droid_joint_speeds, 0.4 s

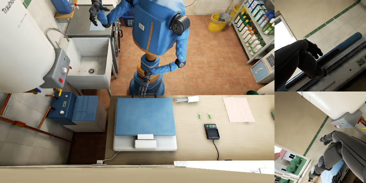R joints 44 25 0 129 -108 73 -83, 435 -122 1496, -1 100 4, 99 1 -12, 96, tips 17 -13 122, 29 106 124, 6 107 125, -18 107 121. L joints 1 24 -39 93 -77 -69 103, 480 297 982, 70 41 -58, -50 -30 -81, 47, tips 17 -16 124, 26 -79 125, 6 -79 125, -15 -79 121. Torso joints 555. Camera 883 652 2075, -33 -32 -89, -70 71 0

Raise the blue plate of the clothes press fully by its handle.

[0.00, 0.00, 0.00, 0.00, 0.00, 0.00, 0.00, 0.00, 0.000, 0.000, 0.000, 0.000, 0.000, 0.000, 0.000, 0.000, 0.000, 0.000, 0.000, 0.000, 0.01, 0.00, 0.00, -0.04, 0.00, 0.01, 0.02, 0.69, 0.000, -0.029, -0.005, -0.001, 0.015, -0.003, 0.000, 0.007, -0.003, 0.000, 0.003, 0.000, 0.000]
